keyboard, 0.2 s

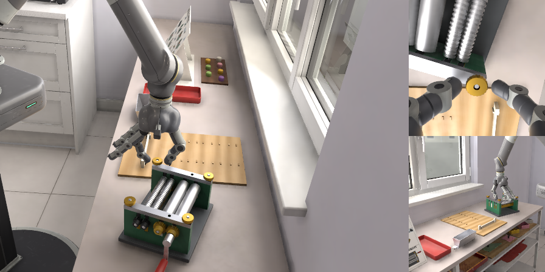R -62 705 960, 0 100 0, -100 0 3, 38, tips 0 -31 176, 30 123 159, 0 29 179, -30 122 159. Base. Camera 858, 6 54 84, 99 -10 0

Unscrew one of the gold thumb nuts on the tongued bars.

> e7
